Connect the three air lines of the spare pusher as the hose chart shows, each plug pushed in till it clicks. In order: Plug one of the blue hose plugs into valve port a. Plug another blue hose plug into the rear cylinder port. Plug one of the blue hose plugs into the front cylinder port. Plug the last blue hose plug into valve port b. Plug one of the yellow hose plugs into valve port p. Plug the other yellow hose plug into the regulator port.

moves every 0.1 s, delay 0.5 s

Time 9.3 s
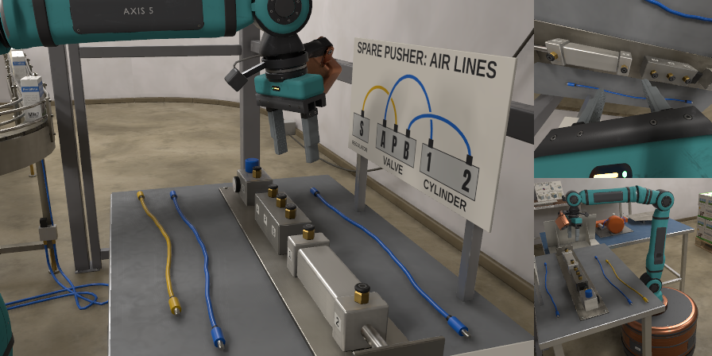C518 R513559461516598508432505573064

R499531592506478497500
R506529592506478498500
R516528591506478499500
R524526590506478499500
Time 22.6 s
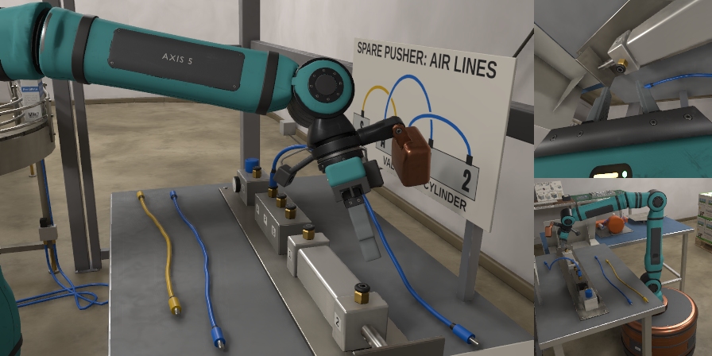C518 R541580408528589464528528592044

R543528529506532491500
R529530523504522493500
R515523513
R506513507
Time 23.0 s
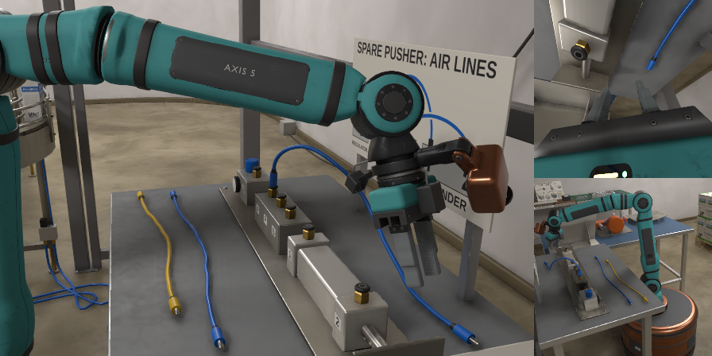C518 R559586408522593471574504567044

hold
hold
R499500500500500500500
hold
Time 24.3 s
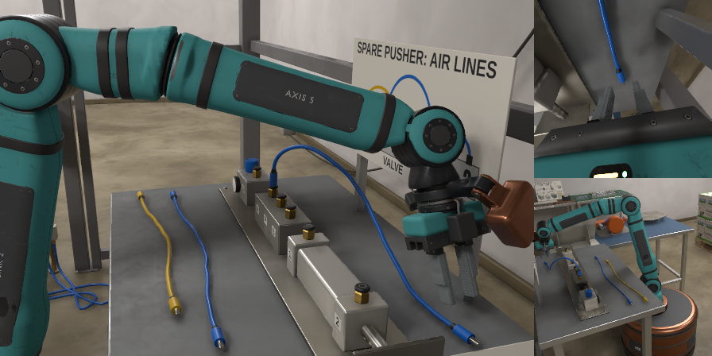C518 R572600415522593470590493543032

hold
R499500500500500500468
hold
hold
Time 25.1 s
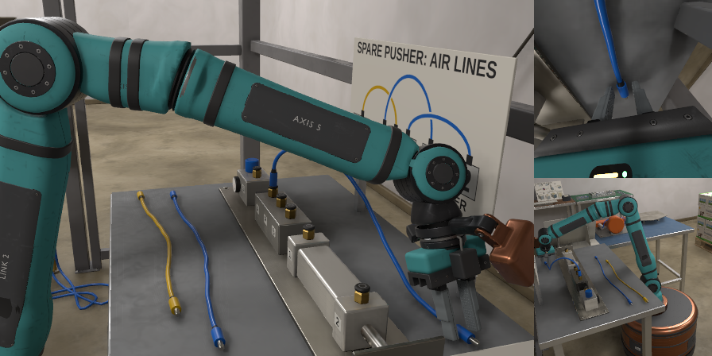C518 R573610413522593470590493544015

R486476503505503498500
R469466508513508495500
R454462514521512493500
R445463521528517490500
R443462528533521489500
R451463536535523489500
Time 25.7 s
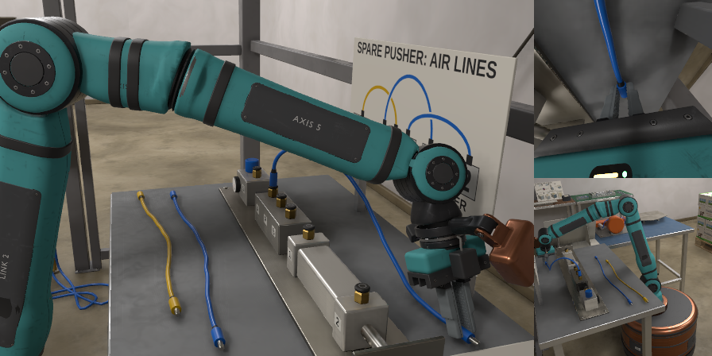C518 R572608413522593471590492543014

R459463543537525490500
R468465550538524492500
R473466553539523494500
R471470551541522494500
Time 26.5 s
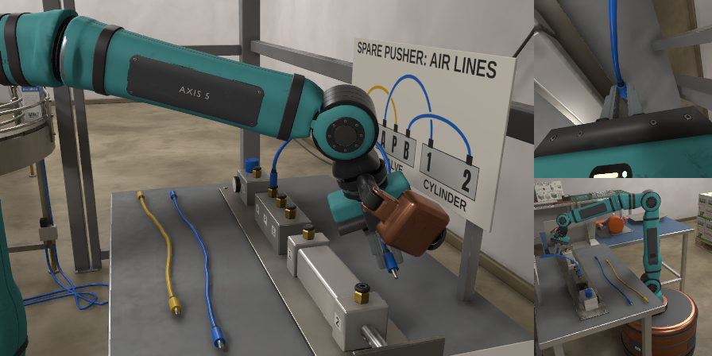C518 R546587432538591518592463489014

R461476527541519492500
R464479526539518492500
R468483524537517494500
R477494520530514495500
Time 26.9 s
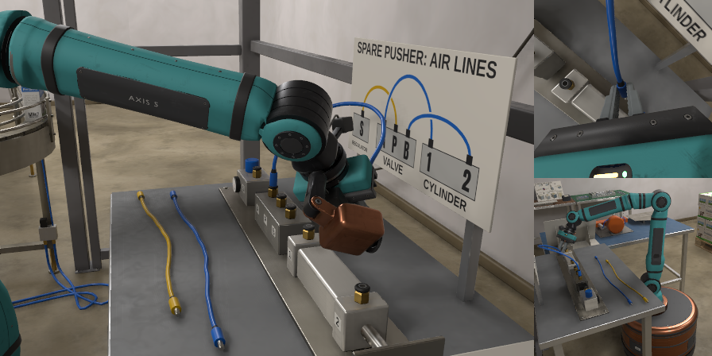C518 R537579445551574544584470455014

R486503516522510497500
R493507510
hold
hold
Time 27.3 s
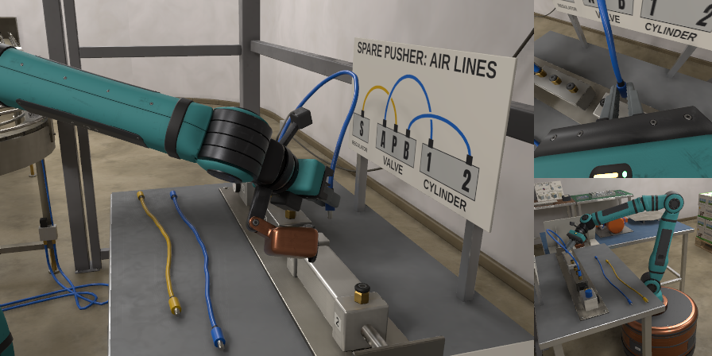C518 R526572453566548558571487430014

hold
hold
hold
hold
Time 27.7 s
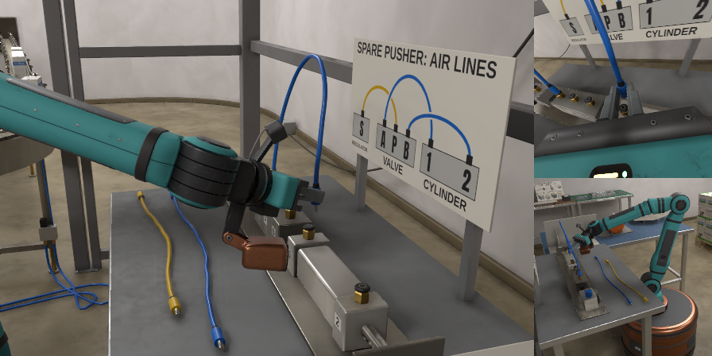C518 R522574457572535560564500423014

hold
hold
hold
R499499501
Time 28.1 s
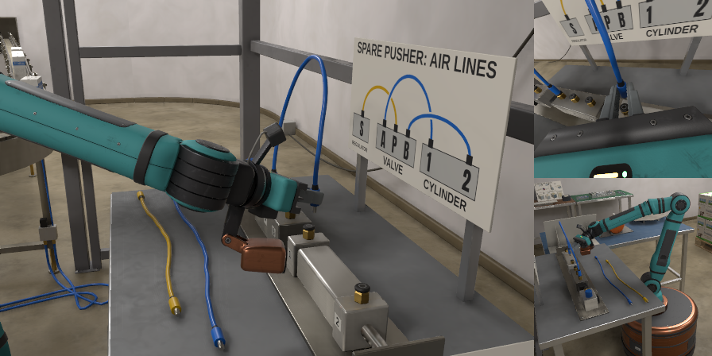C518 R522574457572534560564500423014

R496504503
R493509506
R492513506
R494514504
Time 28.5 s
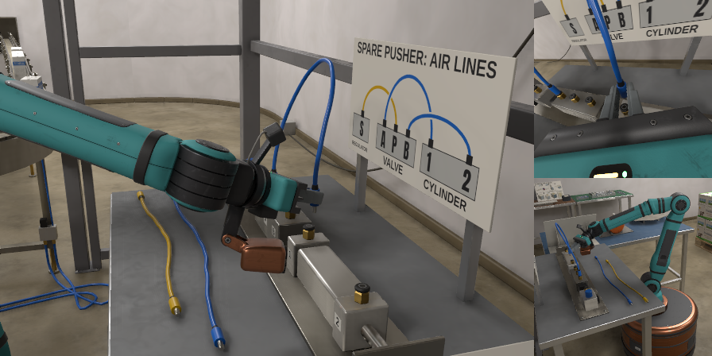C518 R522574457572534560564500423014

R497515502
R499515501
R499515500
R499515500
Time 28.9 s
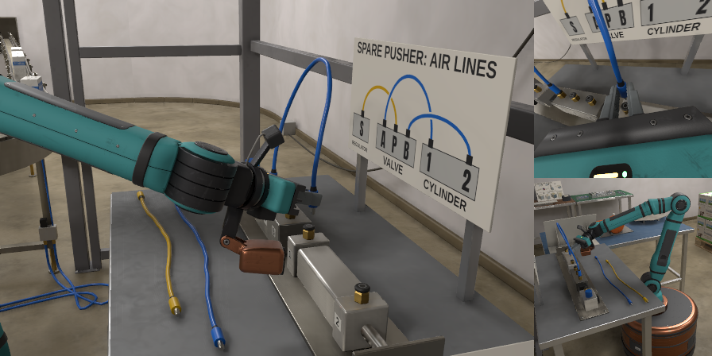C518 R521576458572534560564500423014

R499515500499500501500
R501516501
hold
R501511501499500502500
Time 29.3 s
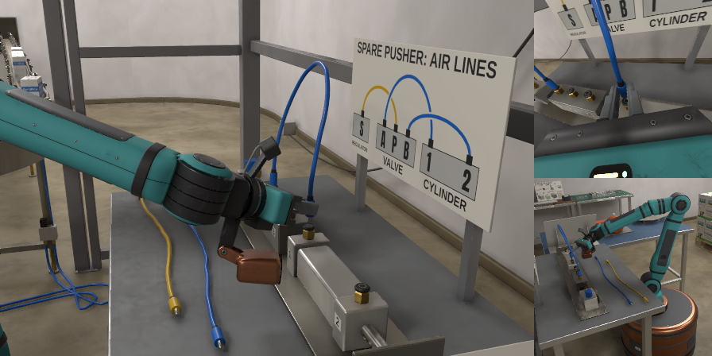C518 R521581459572534560564500423014

hold
hold
R500501501499500501500
R499497500500500500500
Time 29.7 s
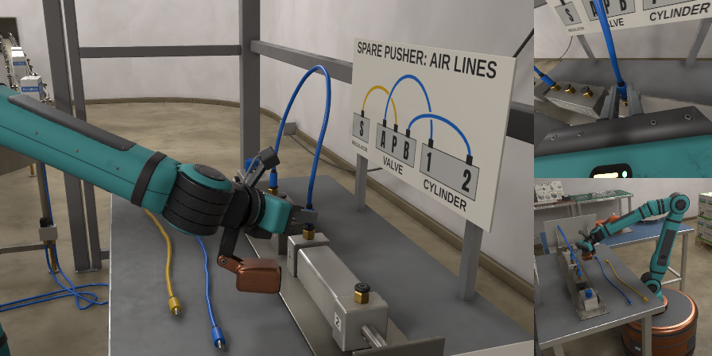C518 R520584459572534560564500423014

R499496500
hold
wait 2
R499496500501500499517
hold
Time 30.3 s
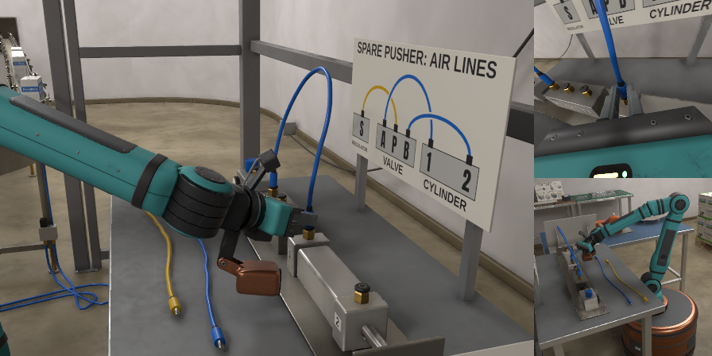C518 R520584459572535560564500423014

hold
hold
hold
hold
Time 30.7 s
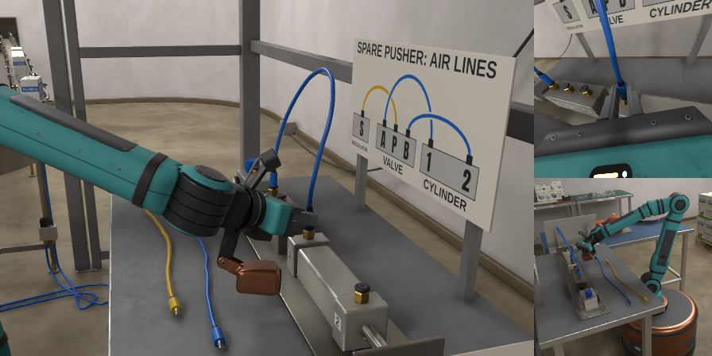C518 R520584459572535560564500423015

R487494491499500500500
R476489482498498500503
R467487475493496500500
R466489473486492502500
R469498473475487504500
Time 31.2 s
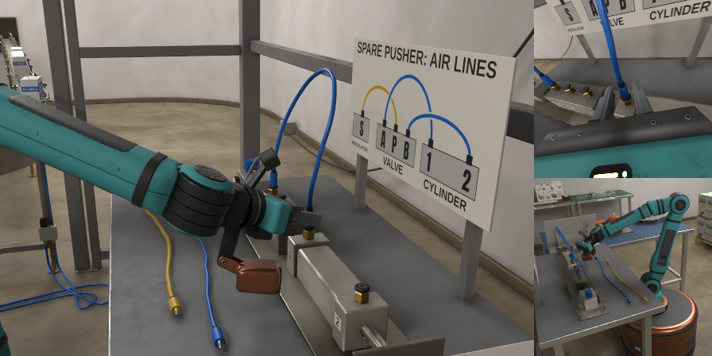C518 R520583459572534560564500423031

R471506471465483507504
R470512466456478510500
R469515460449476514503
R468514456445474516500
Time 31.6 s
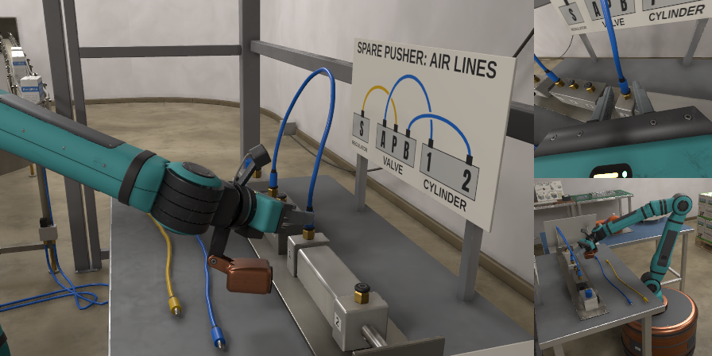C518 R514581454571536561566498425034

R467511453443474517500
R467509452442473517500
R468508451442474517503
R469506451443474517500
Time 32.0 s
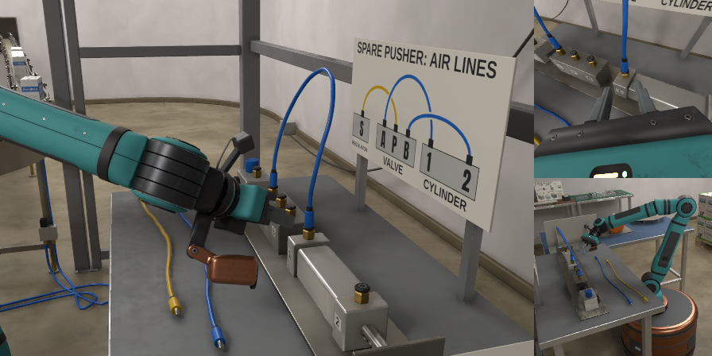C518 R505582446557560555579479442041

R471505453444476517500
R475506459450478515500
R481509466458482513500
R487517476469487509500
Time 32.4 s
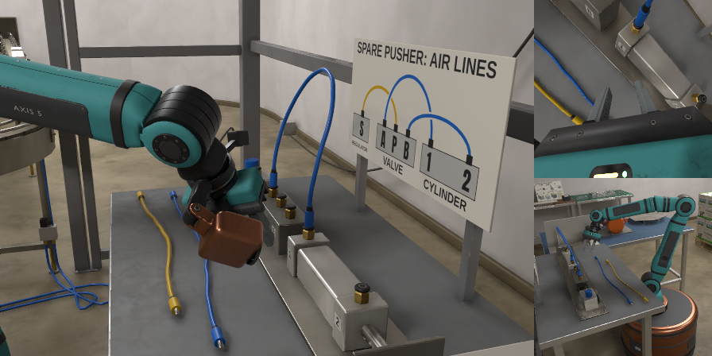C518 R495587432533592523594471481044

R491524484479491507500
R495521492
hold
hold
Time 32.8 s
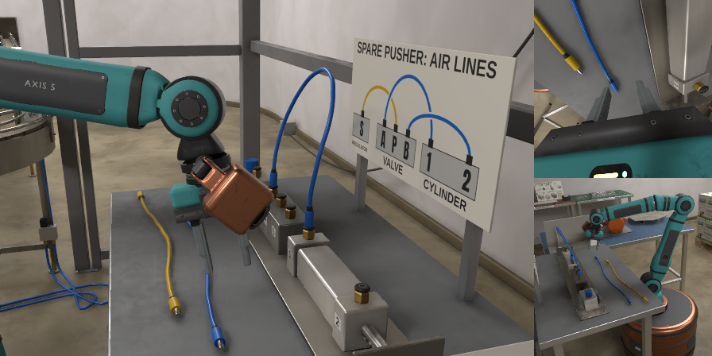C518 R487589419517595476597487518044

hold
hold
hold
R500512496499502499497
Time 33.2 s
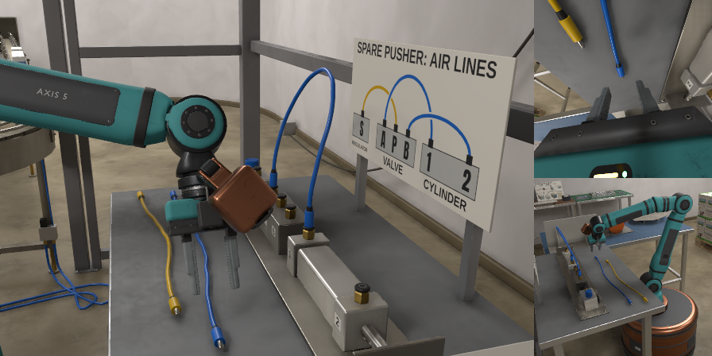C518 R484595414514589456596499529044

R501524493499503499500
R502535490499503499490
R502537489499502500500
R502530492
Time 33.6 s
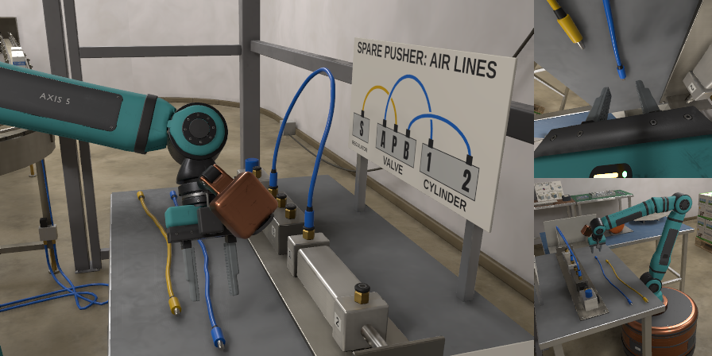C518 R484596414514588455596500530044

R500521495
hold
hold
hold
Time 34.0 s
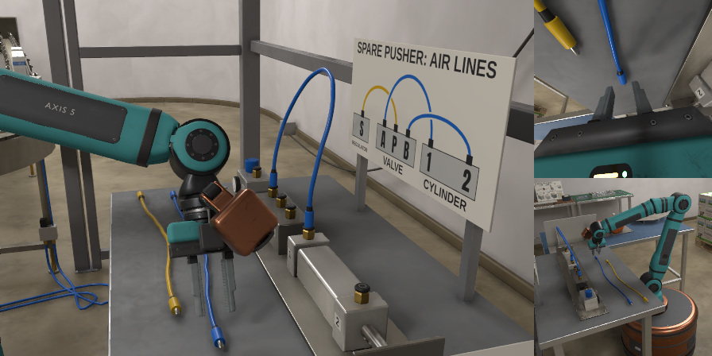C518 R485605411513588454596500527031

R499500500500500500468
hold
hold
hold
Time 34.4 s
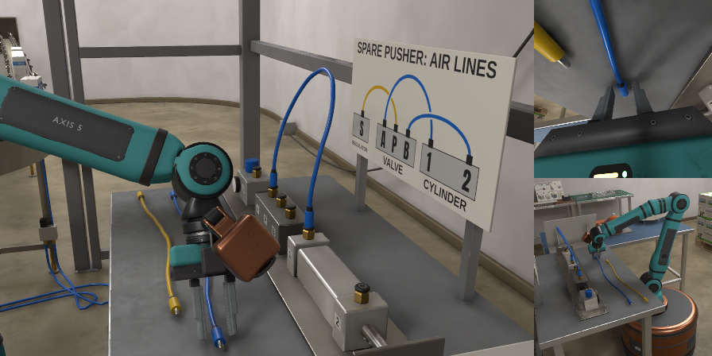C518 R485610410513588454596500527031

hold
hold
R501487500502502499500
R504476500505504497500
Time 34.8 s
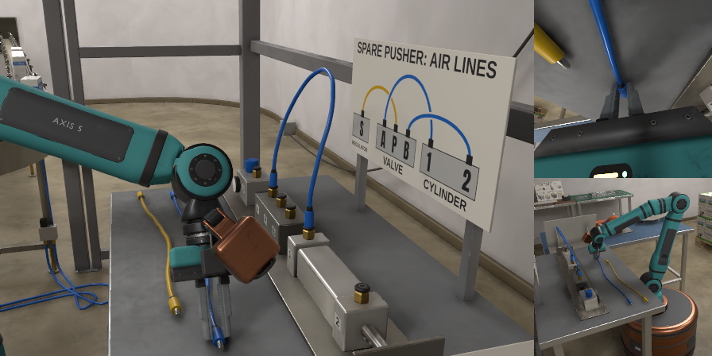C518 R485610410513588454596500527014

R510468500511508494500
R517468500517512491500
R524472500523516489500
R530475499527520486500
R533476499530522485500
R535476499531523484500
R535475499532523484500
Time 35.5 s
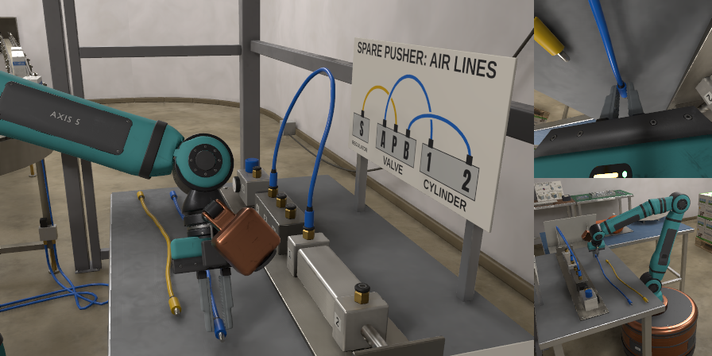C518 R487604410513590459597495522014

R535475499532523484500
R536474498532523483500
R536474497532523483500
R537473496532523483500
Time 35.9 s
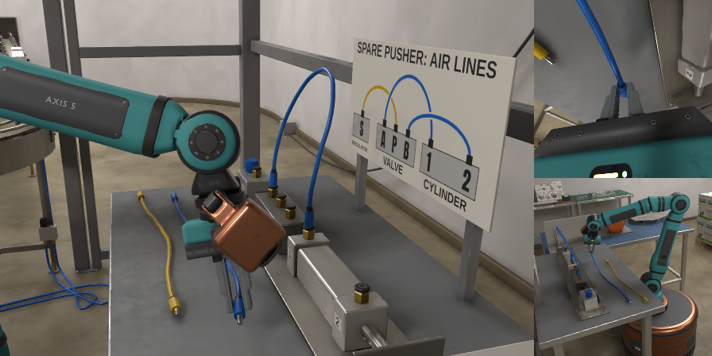C518 R495597410520596482598480498014

R537473496532523483500
R538473496532523483500
R538473495532523483500
R537471495533523484500
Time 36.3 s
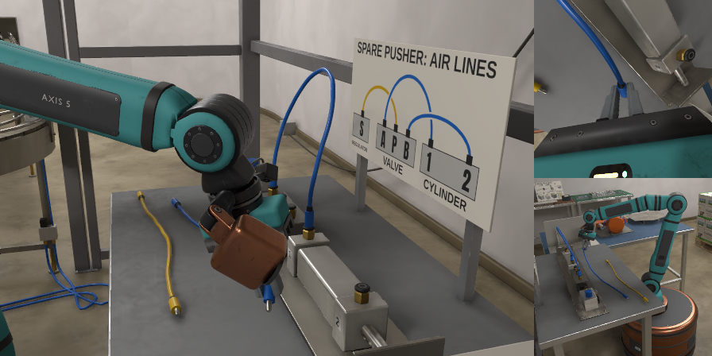C518 R506590410534594507589470467014

R536471494533522484500
R534474494531521485500
R532479494528519486500
R528489496522515489500
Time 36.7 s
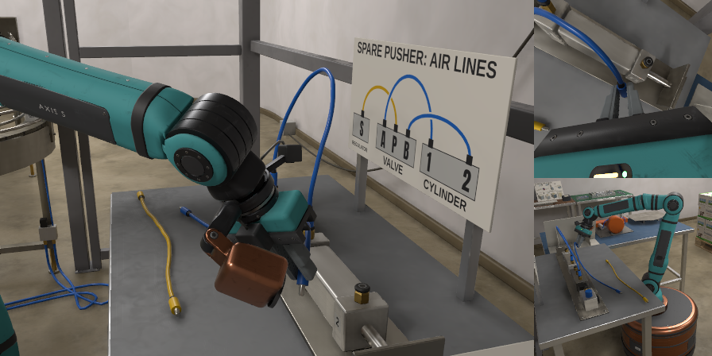C518 R518582409553580526573472437014

R522499498516511492500
R514503499510507496500
hold
R502501500
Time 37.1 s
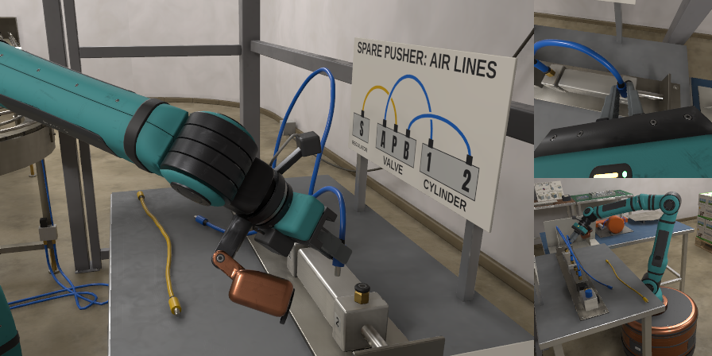C518 R529574407572560536552488416014

hold
hold
hold
hold
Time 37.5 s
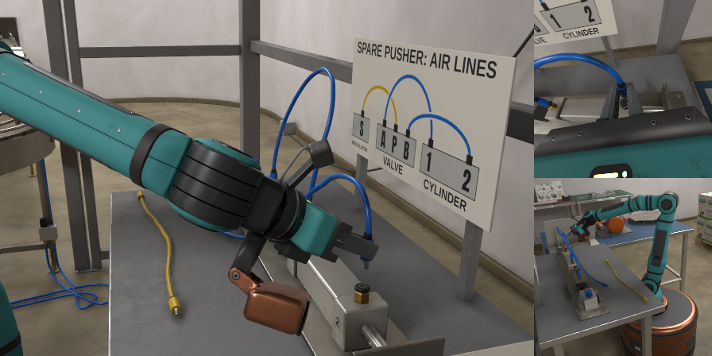C518 R536573406580547536541499409014

R499499501
hold
hold
hold
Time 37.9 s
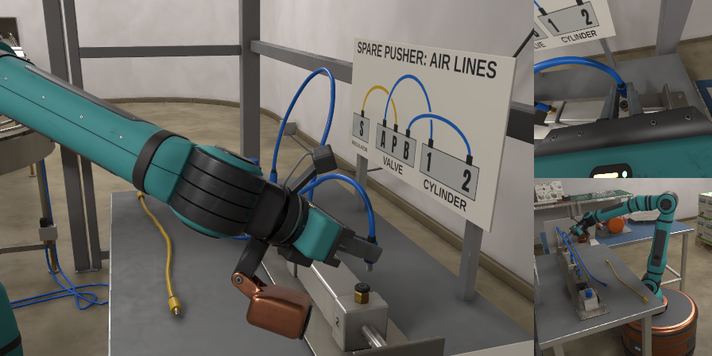C518 R536574406581547536540500408014

R496504505
R494509508
R494514508
R496515506
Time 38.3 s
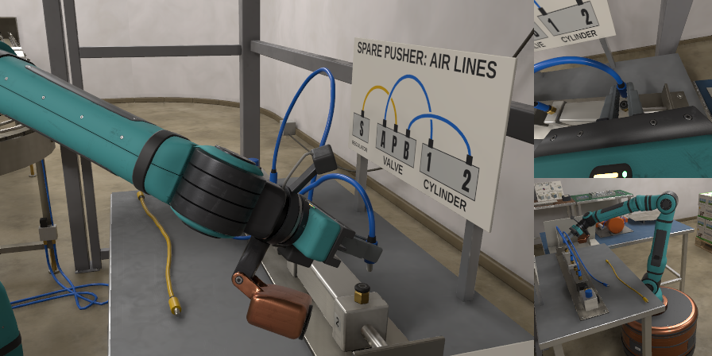C518 R536574406581547536540500409014

R498515503
R499515501
R499515500
R499514500
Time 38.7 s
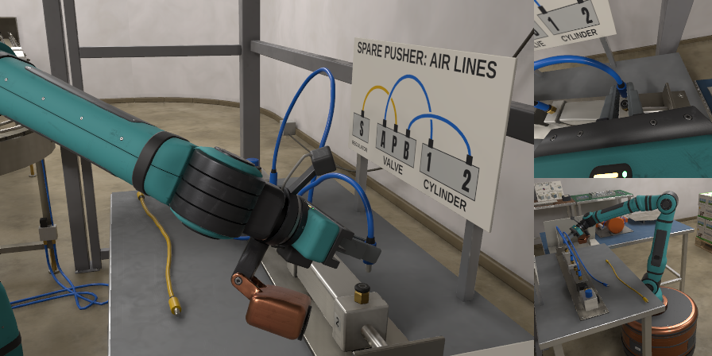C518 R536576408581547536540500408014

R499515500499500501500
R500516501
R500513501
hold
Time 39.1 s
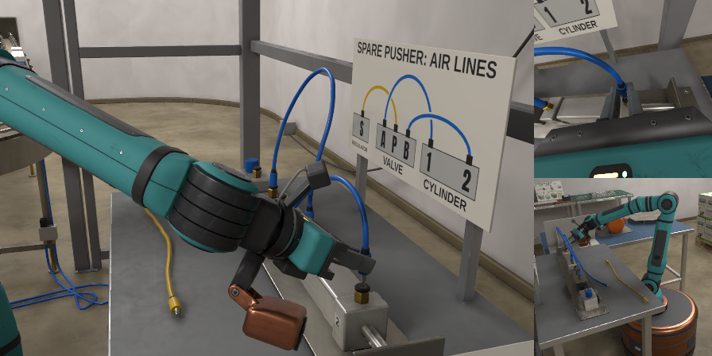C518 R535580409581547536540500409014

hold
hold
R500502501
R499498501500500501500
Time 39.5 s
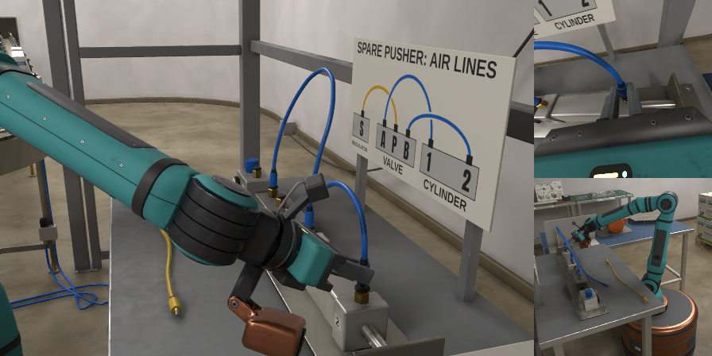C518 R535583408581547535540499408014

R499497501
hold
R499496501
hold
hold
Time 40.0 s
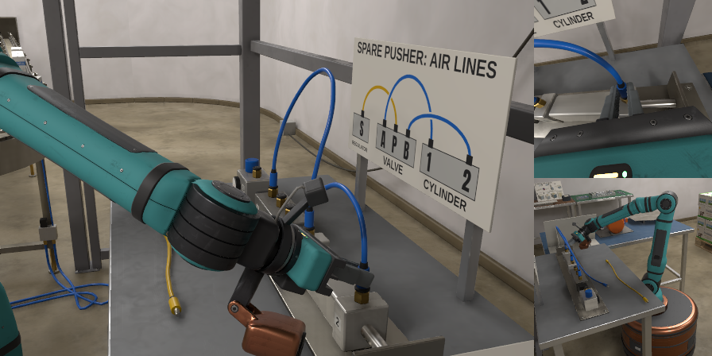C518 R535584408581547535540500408014

R499496501501499499517
hold
hold
R499499500500500499500
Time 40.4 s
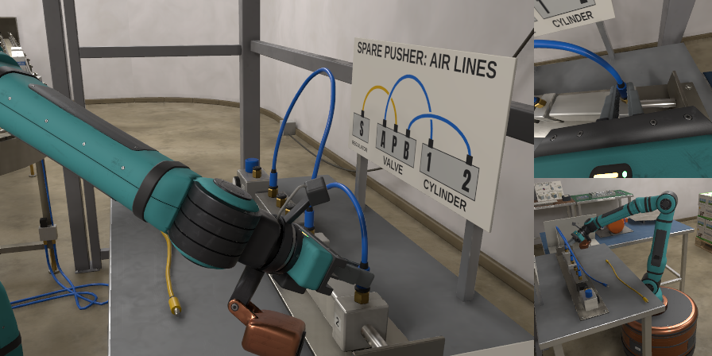C518 R535584408581548535540500408014

hold
hold
hold
R487494497499499500500
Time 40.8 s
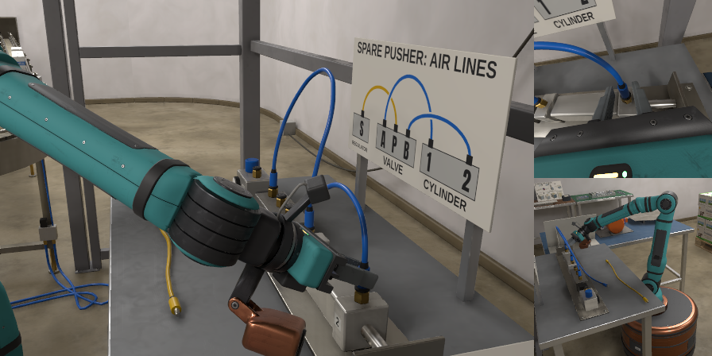C518 R535584409581547536541500409031

R474489494498497498500
R464484498494492495500
R460481507489486491503
R462479521482478485500
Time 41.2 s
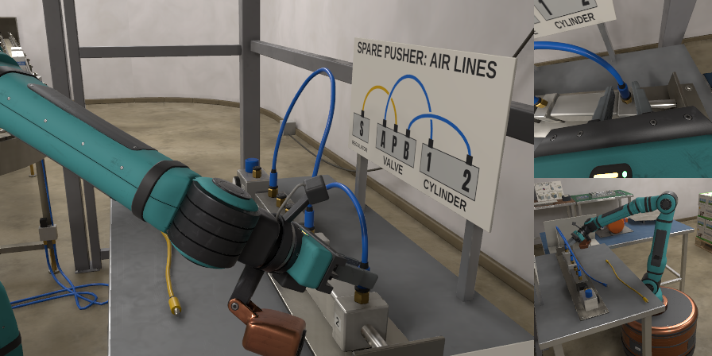C518 R535584409581547536541500409031

R463478534476470479500
R463477545472465472500
R464476551470462467500
R464476554469461463500
